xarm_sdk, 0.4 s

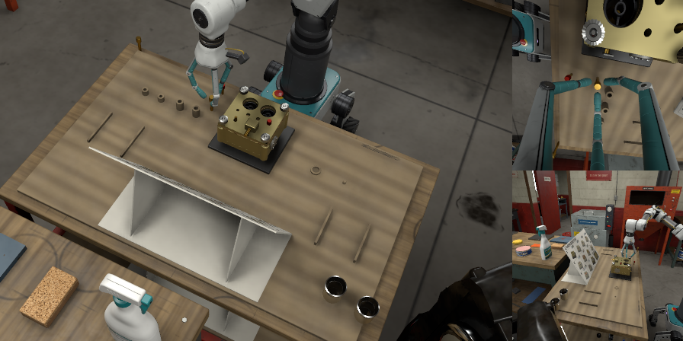R 586 -31 68, 0 0 -100, 97 -26 0, 28, tips 0 -20 199, 17 10 199, -17 10 199. Base. Camera 1451 535 1250, -51 -24 -83, -51 86 7
arm.set_servo_cartesian([586.0, -30.7, 68.4, 179.9, 0.1, 75.0])
arm.set_gripper_position(134)
arm.move_thumb(0.0, -20.5, 199.2)
arm.move_index(17.4, 10.4, 199.0)
arm.move_middle(-17.3, 9.6, 199.2)
base.move(0.0, 0.0, 0.0)

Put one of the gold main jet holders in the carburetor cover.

arm.set_servo_cartesian([585.7, -30.4, 67.2, 179.9, 0.0, 75.0])
arm.set_gripper_position(89)
arm.move_thumb(0.0, -15.5, 197.8)
arm.move_index(11.8, 7.1, 197.1)
arm.move_middle(-10.6, 6.3, 197.4)
base.move(0.0, 0.1, 0.0)
